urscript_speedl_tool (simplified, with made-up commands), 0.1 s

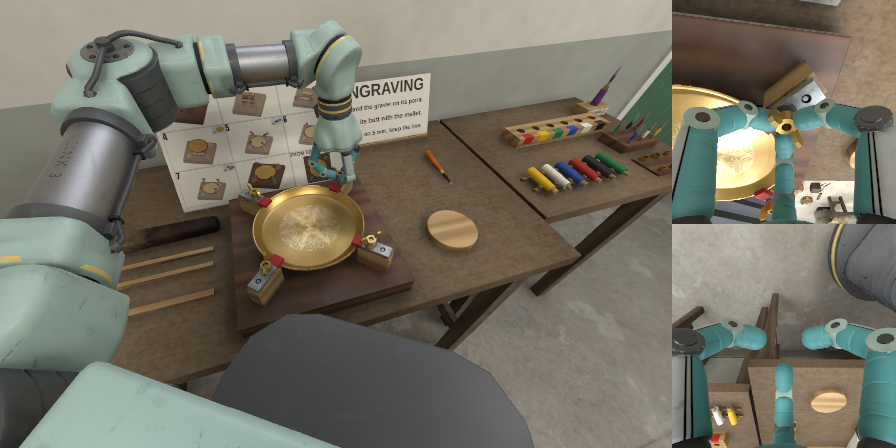R 493 325 120, 0 100 0, -98 0 22, 36, tips 0 -26 132, 23 13 133, -22 13 132. L 8 389 473, 6 100 0, 60 -3 80, 13, tips 0 17 132, 12 -7 132, -11 -6 132. Base. Head 16 49. Camera 1289, 0 75 66, 100 0 0

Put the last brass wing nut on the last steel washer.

right: speedl(in_tool([0.000, 0.000, 0.000, 0.00, 0.00, 0.00]), a=5)
right: rq_move(190)
right: set_thumb([0.000, 0.000, 0.000])
right: set_index([0.000, 0.000, 0.000])
right: set_middle([0.000, 0.000, 0.000])
left: speedl(in_tool([-0.003, 0.003, -0.026, 0.00, 0.00, 0.00]), a=5)
left: rq_move(227)
left: set_thumb([0.000, 0.022, 0.001])
left: set_index([0.016, -0.007, 0.001])
left: set_middle([-0.017, -0.006, 0.001])
set_base([0.000, 0.000, 0.00])
set_head([0.00, 0.00])
